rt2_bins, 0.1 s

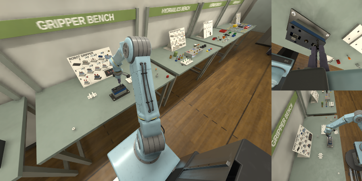R 569 -130 131, 0 0 -100, 70 -71 0, 6. Base. Camera 2 135 664, 54 -42 -73, -62 -78 0

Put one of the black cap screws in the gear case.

0 128 128 127 128 128 128 255 128 128 128
